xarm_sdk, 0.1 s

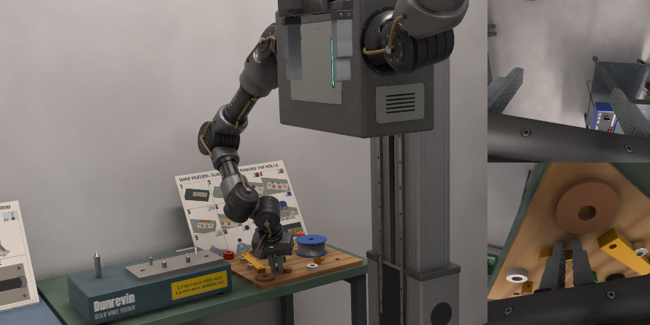R 43 -404 791, -27 -33 -90, 78 -63 0, 10. L 411 482 1386, 0 0 -100, 0 100 0, 110. Base. Camera 849 1226 1417, -40 -90 -17, -91 41 -5
right.set_servo_cartesian([43.3, -404.1, 791.1, -179.8, 25.3, 51.2])
right.set_gripper_position(80)
left.set_servo_cartesian([411.2, 481.8, 1385.8, -180.0, -0.1, -180.0])
left.set_gripper_position(850)
base.move(0.0, 0.0, 0.0)

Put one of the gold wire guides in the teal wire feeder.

right.set_servo_cartesian([41.4, -402.7, 791.2, -179.9, 25.2, 51.2])
right.set_gripper_position(201)
left.set_servo_cartesian([410.7, 481.5, 1386.1, -180.0, 0.0, -180.0])
